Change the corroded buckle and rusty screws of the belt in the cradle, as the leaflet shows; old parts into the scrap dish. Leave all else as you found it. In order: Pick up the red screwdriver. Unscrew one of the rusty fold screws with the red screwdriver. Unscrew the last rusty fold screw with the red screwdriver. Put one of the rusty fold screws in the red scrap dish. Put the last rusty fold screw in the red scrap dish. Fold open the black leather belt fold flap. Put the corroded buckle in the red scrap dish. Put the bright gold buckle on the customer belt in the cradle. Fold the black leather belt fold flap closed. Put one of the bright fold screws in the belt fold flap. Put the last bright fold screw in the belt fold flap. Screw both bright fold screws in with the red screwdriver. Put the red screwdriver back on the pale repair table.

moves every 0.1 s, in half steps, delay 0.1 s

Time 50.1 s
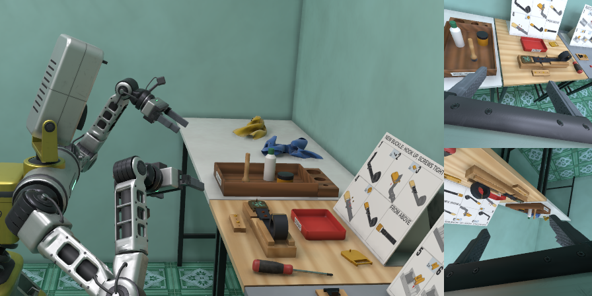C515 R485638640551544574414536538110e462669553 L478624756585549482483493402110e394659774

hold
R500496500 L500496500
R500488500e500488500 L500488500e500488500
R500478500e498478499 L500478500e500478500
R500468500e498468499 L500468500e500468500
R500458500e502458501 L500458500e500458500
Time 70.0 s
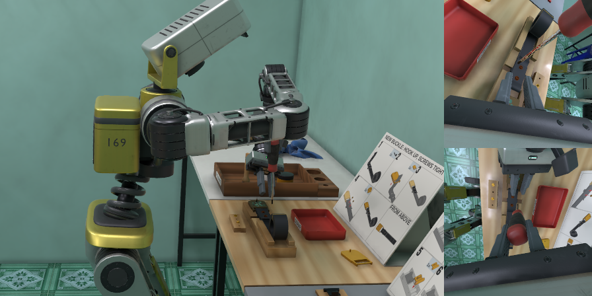C515 R545624704505600503588494547028e548584629 L544663715509566425407479471022e473624777

R489526519e488488521 L482544525503520469500
R499526504e500502500 L492536510502508488500
R503514499 L497526503501504496500
L500516500
L500510500
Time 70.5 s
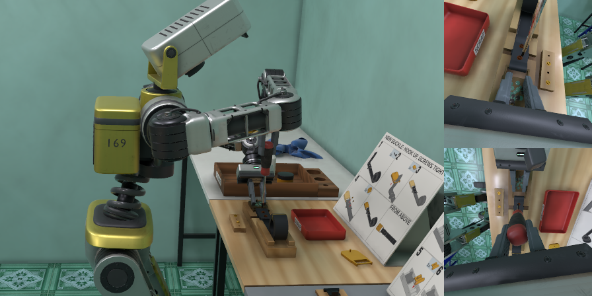C515 R542629708500600501590500543028e544581636 L540672720513564424401501484022e464624778

hold
hold
R503504497498460499500
R506510496498418499500
R507508498498404499500
R504504499500404500500
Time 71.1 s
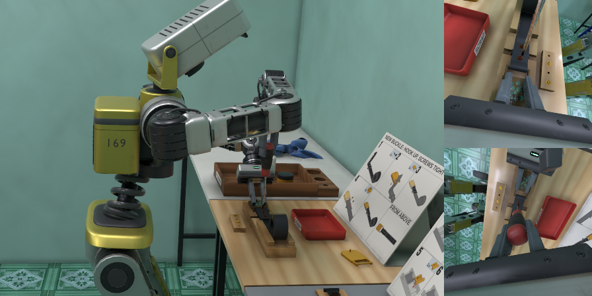C515 R543630707500600500573500568028e544582636 L541672720513564424401501484022e464624778

R500502500500404500500
R502502501500410500500
R501508503500444500500
R499514502500474500500
R500510500500450500500
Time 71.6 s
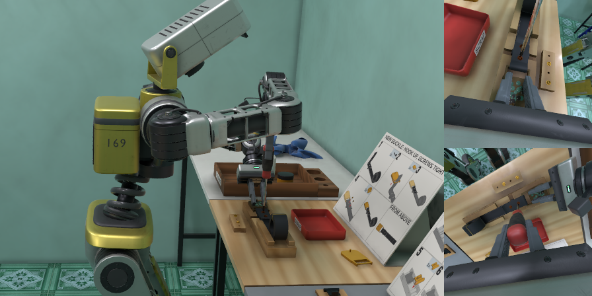C515 R543631707500600500504500600028e545584636 L541672720513564424401501484022e464624778

R502506501500412500500
R502506501500394500500
R502506501500388500500
R502506501500388500500
R502506501500390500500
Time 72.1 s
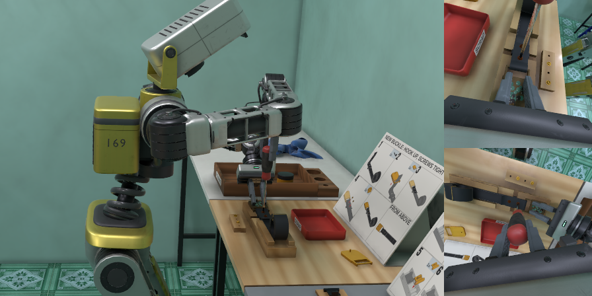C515 R543632707500600500432500574028e545585636 L541672720513564424401501484022e464624778

R499506502501390498500
R499506502501388498500
R501506503500388500500
R502506501500390500500
R502504501500390500500
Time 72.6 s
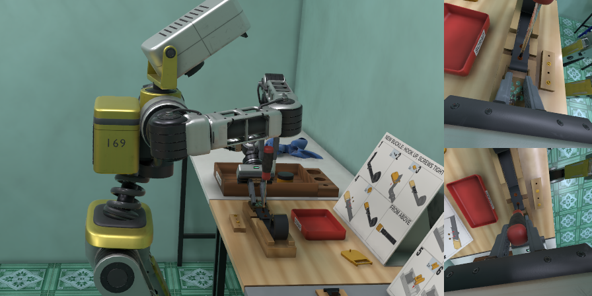C515 R543632707500600500403500477028e545585636 L541672720513564424401501484022e464624778

R502504501500388500500
R501504503500388500500
R499504502500390500500
R499504502500390500500
R500504500500388500500
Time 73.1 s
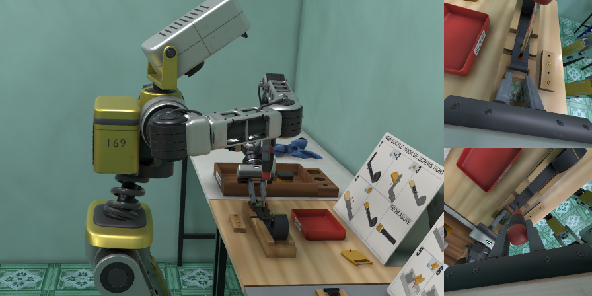C515 R543632707500600500481500402028e545586636 L541672720513564424401501484022e464624778

R500504500500388500500
R502504501500388500500
R502504501500390500500
R502504501500390500500
R500504500500388500500
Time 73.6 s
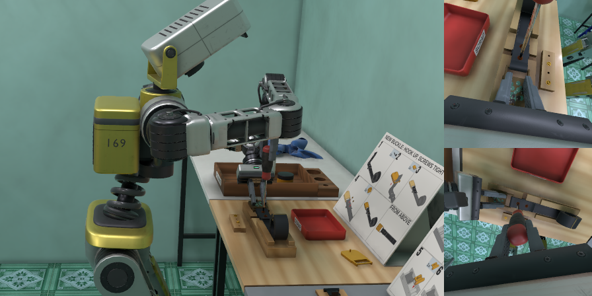C515 R543632707500600500569500428028e545586636 L541672720513564424401501484022e464624778

R502504501500396500500
R502504501500436500500
R502504501500478500500
hold
hold
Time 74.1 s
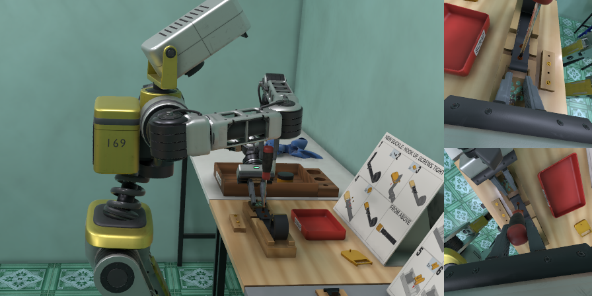C515 R543632707500600500600500491028e545586636 L541672720513564424401501484022e464624778

R502496501
R500488500500508500500
R500486500500550500500
R501494503499594502500e499502504
R501500503499612502500
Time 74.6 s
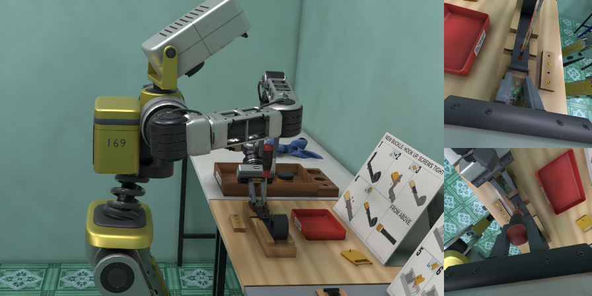C515 R543630707500600500597500475028e545585636 L541672720513564424401501484022e464624778

R499502502500614500500
R500500500500614500500
R502500501502614501500
R502500501500614500500
R502500501499616502500
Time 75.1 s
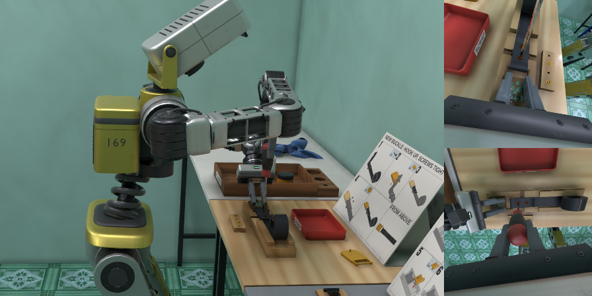C515 R543630707500600501524501403028e545585636 L541672720513564424401501484022e464624778

R501502503499616502500
R502502501500616500500
R500500500500614500500
R500500500500614500500
R502500501500616500500
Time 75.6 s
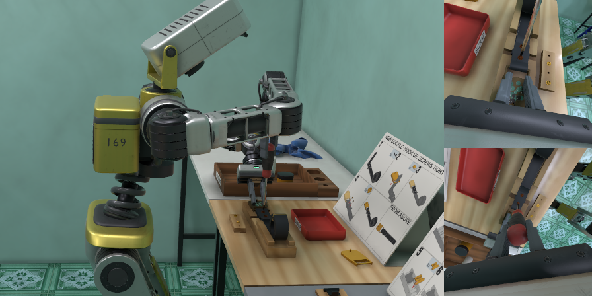C515 R543630707500600500425500434028e545584636 L541672720513564424401501484022e464624778

R502500501500616500500e500504500
R502500501500616500500
R500502500500616500500
R500500500500616500500
R502500501500614500500
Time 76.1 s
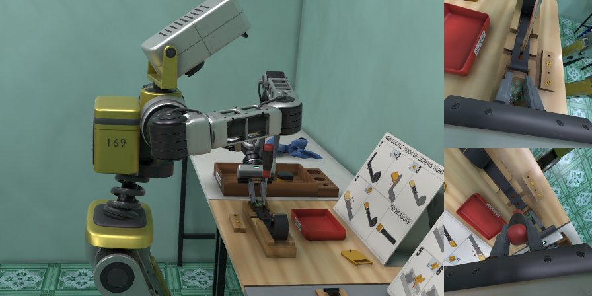C515 R543631707501600500412501548028e545583636 L541672720513564424401501484022e464624778

R502500501500614500500
R500502500500616500500
R500502500500616500500
R500502500499608502500
R500508500499566502500
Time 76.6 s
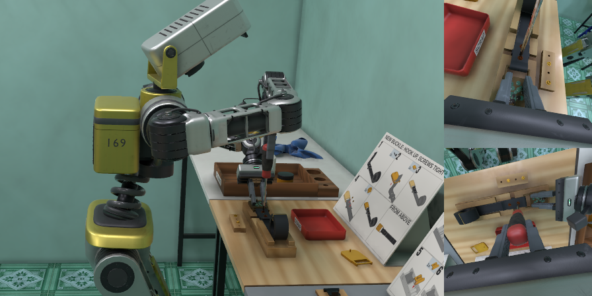C515 R543631707501600500491501600028e544582636 L541672720513564424401501484022e464624778

R500514500500514500500
R502510501500456500500
R502506501500408500500
R502506501500388500500
R502506501500384500500
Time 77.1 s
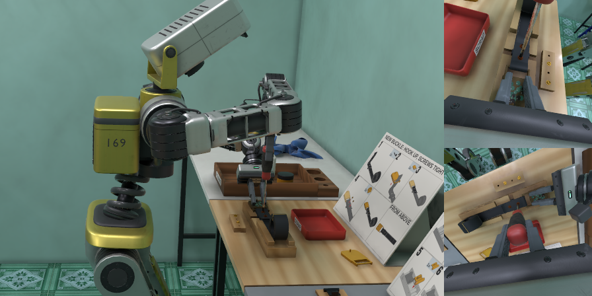C515 R543632707500600500486500599028e545583636 L541672720513564424401501484022e464624778

R501506503500382500500
R501506503501382498500
R499506502501382498500
R502506501500382500500
R502506501500382500500
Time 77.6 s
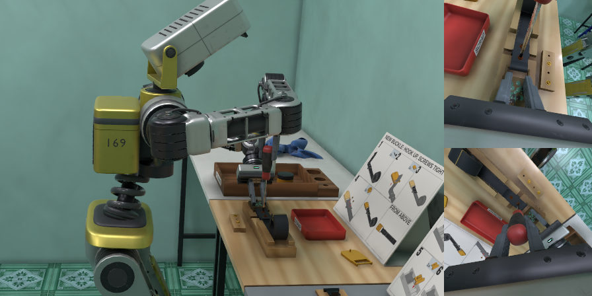C515 R543632707501600500405500533028e545584636 L541672720513564424401501484022e464624778

R502506501500382500500
R500506500500382500500
R502506501500384500500
R502506501500384500500
R500506500500382500500
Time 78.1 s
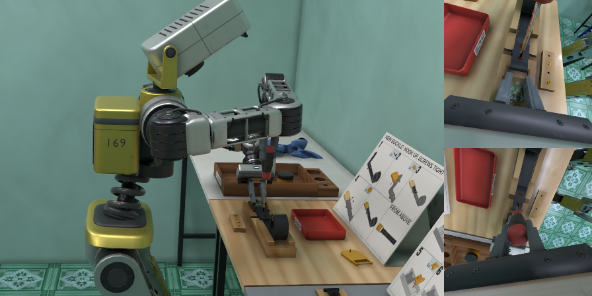C515 R543632707500600500428500431028e545585636 L541672720513564424401501484022e464624778

R500506500500382500500
R500506500500382500500
R502506501500382500500
R502506501500382500500
R502506501500382500500
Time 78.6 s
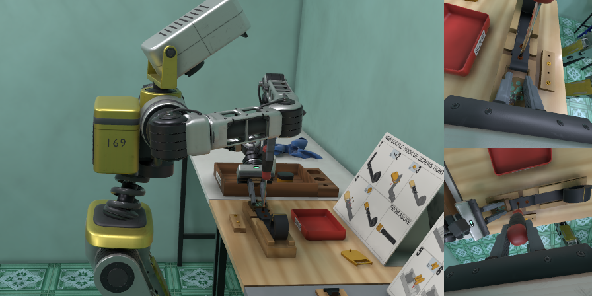C515 R543632707500600500539501408028e545585636 L541672720513564424401501484022e464624778

R499506502500382500500
R499506502500384500500
R500506500500390500500
R500506500500430500500
hold
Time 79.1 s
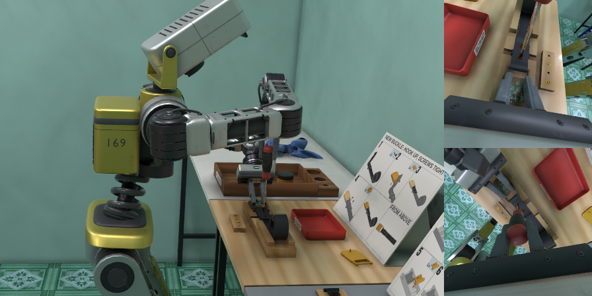C515 R543632707500600500598500480028e545586636 L541672720513564424401501484022e464624778

hold
hold
R502494501
R502486501500506500500
R500488500500546500500
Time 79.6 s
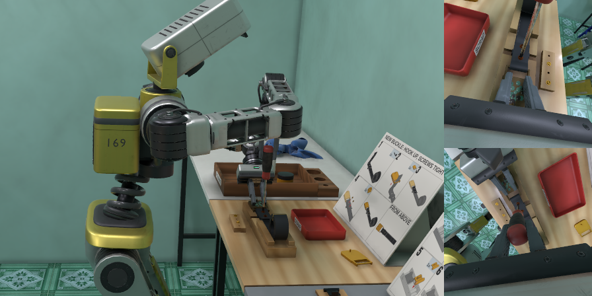C515 R543631707500600500600500490028e545585636 L541672720513564424401501484022e464624778

R499496502499592502500
R501500503499612502500e499504502
R502500501500614500500
R500500500500614500500
R500500500500616500500
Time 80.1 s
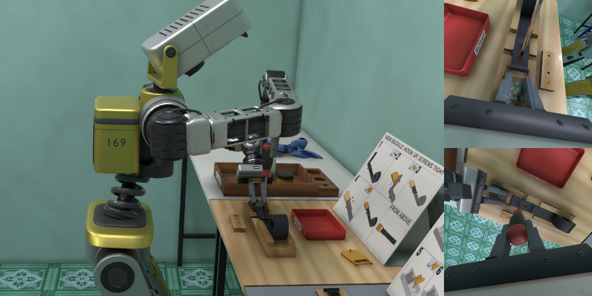C515 R543630707500600500563500422028e545585636 L541672720513564424401501484022e464624778

R501500503500616500500
R501500503500616500500
R500502500501616503500
R502502501502614501500
R502500501500614500500
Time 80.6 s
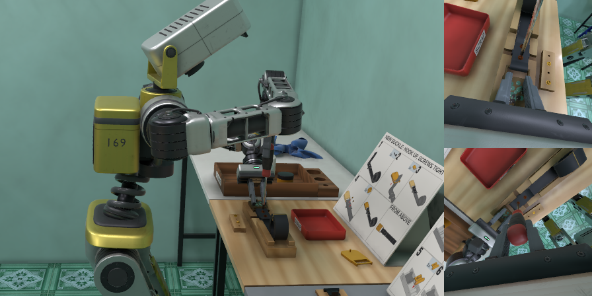C515 R543630708500600501459500409028e545584636 L541672720513564424401501484022e464624778

R501500503499616502500
R502500501499616502500
R500500500500616500500
R500502500500616500500e501502498
R502502501500614500500
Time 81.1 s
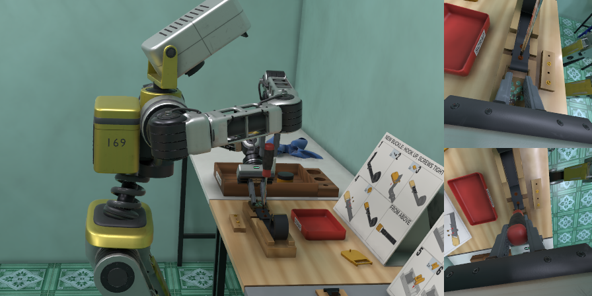C515 R543630708500600501400500495028e545582636 L541672720513564424401501484022e464624778

R503500499499614502500
R500500500499616502500
R502500501500616500500
R500500500500616500500
R500500500499616502500
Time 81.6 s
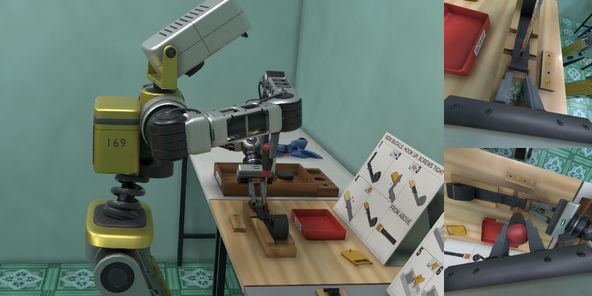C515 R543630707500600500450500586028e544581636 L541672720513564424401501484022e464624778

R500502500499608502500
R500510500498566499500
R500514500498514499500
R501510503500454500500
R502506501500408500500
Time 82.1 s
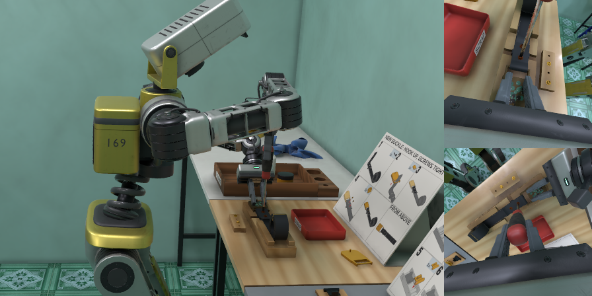C515 R543632707500600500519500598028e544581636 L541672720513564424401501484022e464624778

R502504501500388500500
R502504501500384500500
R502504501500384500500
R502504501500382500500
R502504501500382500500
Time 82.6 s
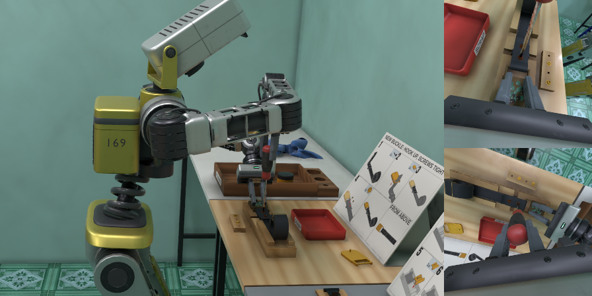C515 R543632707500600500428500570028e544582636 L541672720513564424401501484022e464624778

R500504500501384498500
R500504500501384498500
R502504501500382500500
R501504503500382500500
R501504503500382500500
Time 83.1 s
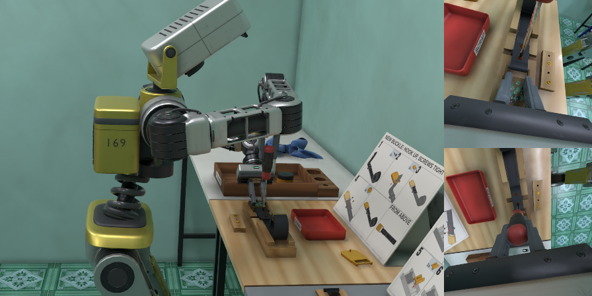C515 R543632707500600500405500468028e545584635 L541672720513564424401501484022e464624778

R501504503500382500500
R500504500500384500500
R500504500500384500500
R500504500500382500500
R502504501500382500500
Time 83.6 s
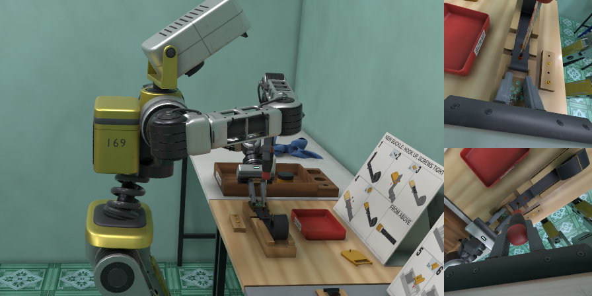C515 R543632707500600500486500401028e545584636 L541672720513564424401501484022e464624778

R502504501500382500500
R502504501500384500500
R500504500500384500500
R500504500500382500500
R502504501500390500500
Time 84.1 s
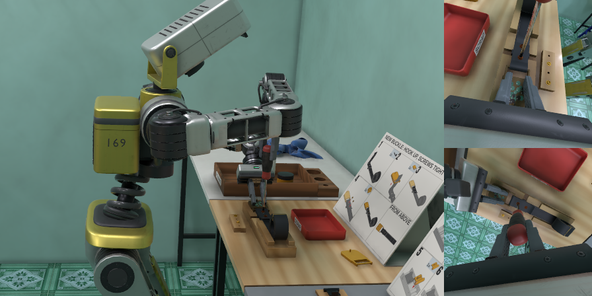C515 R543632707500600500582500442028e545585636 L541672720513564424401501484022e464624778

R502504501500432500500
R500504500500476500500
hold
hold
R502498501499504502500
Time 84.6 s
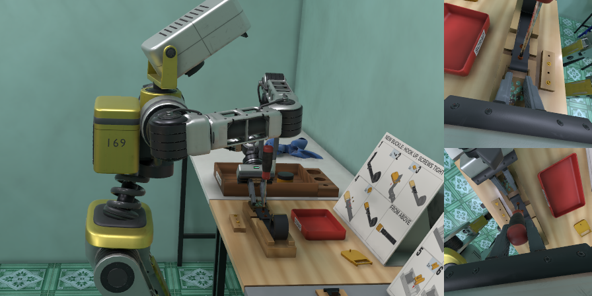C515 R543632707500600500600500491028e545585636 L541672720513564424401501484022e464624778

R502494501499508502500
R502492501500510500500
R500492500500510500500
R500490500500508500500
R502490501500510500500
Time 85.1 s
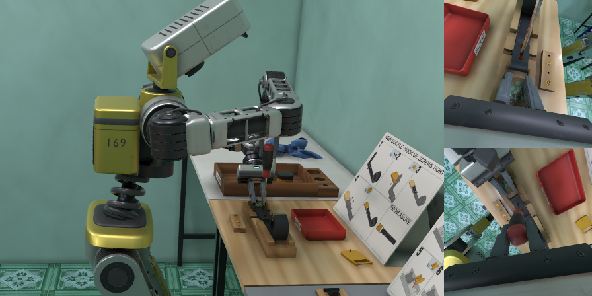C515 R543630707500600500599500484028e545585636 L541672720513564424401501484022e464624778

R502492501500546500500
R501496498500586500500
R501498496500602500500e503504492
R502500494499606502500
R501500496499608502500
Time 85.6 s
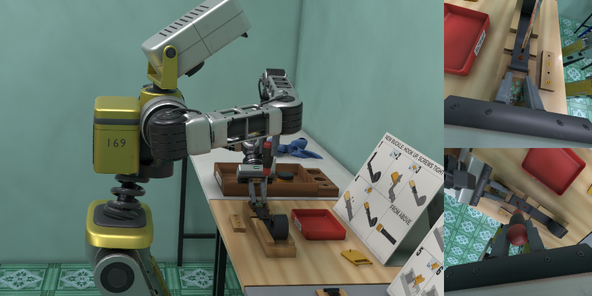C515 R543628707500600500575500434028e545584635 L541672720513564424401501484022e464624778

R501500496500608500500
R501500496500606500500
R501500496500606500500
R501500496500606500500
R502500494500608500500
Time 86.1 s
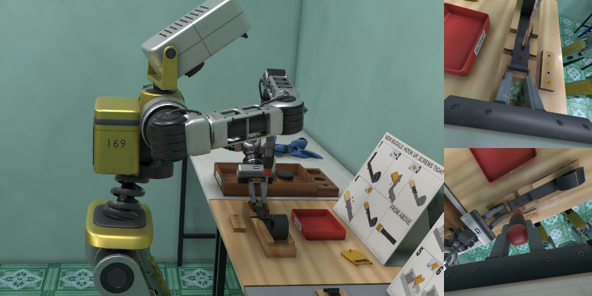C515 R543628705500600500484500401028e545583634 L541672720513564424401501484022e464624778

R504500495499608502500
R503498497502606501500
R501498496500606500500
R500500494500608500500
R502500494500608500500
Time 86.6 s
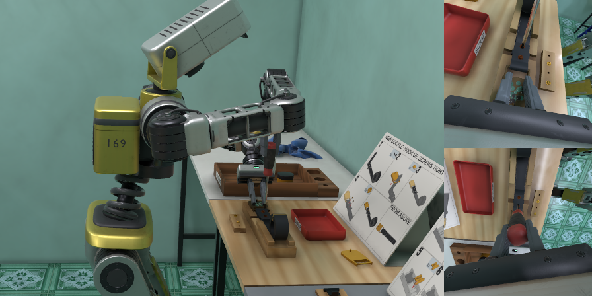C515 R544628704500600500407500462028e546581632 L541672720513564424401501484022e464624778

R504500495500608500500
R501500496499608502500
R501500496499606502500
R501500496500606500500
R502500494500608500500e503496492
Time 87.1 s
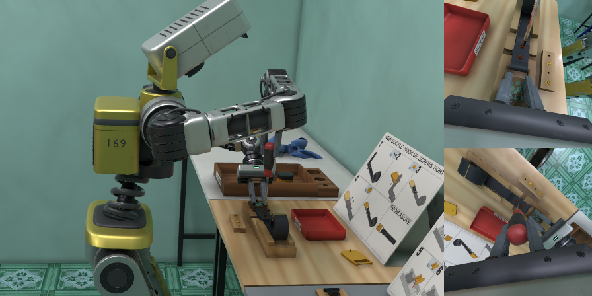C515 R544628702500600500420500559028e546579631 L541672720513564424401501484022e464624778

R502500494500608500500
R502500494500606500500
R499498496499606502500
R501498496499608502500
R502500494500608500500
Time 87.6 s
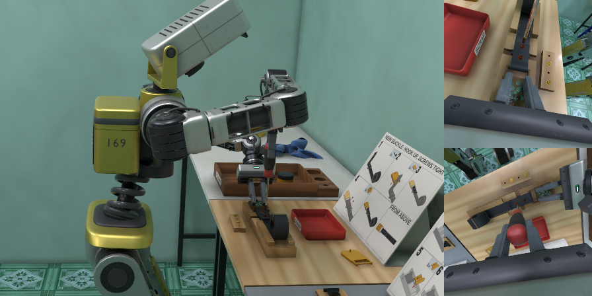C515 R544628701500600500519500598028e546576629 L541672720513564424401501484022e464624778

R502500494500608500500
R501500496500606500500
R501500496499600502500
R501500498499562502500
R500500500500522500500
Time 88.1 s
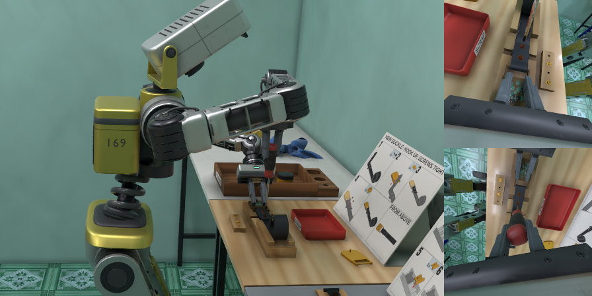C515 R544628700500600500589500546028e546573628 L541672720513564424401501484022e464624778

hold
hold
R502508501500456500500
R502516501500414500500
R502514501500400500500
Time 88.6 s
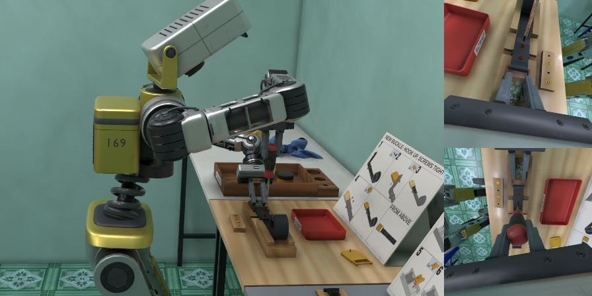C515 R544629699500600500587500550028e546574628 L541672720513564424401501484022e464624778

R502506501500398500500
R502502501500398500500
R502504501500406500500
R500510500501442498500
R500514500501472498500
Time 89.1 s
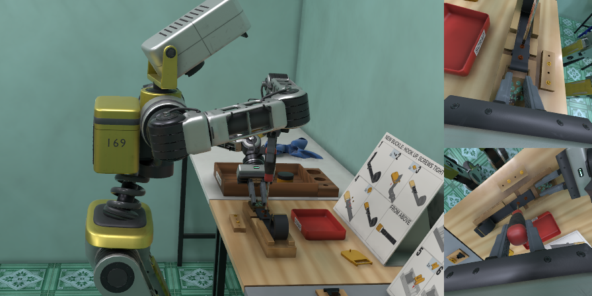C515 R545631699500600500511500599028e547578628 L541672720513564424401501484022e464624778

R502510501500450500500
R502506501500412500500
R501506503500394500500
R501506503500388500500
R499506502500388500500
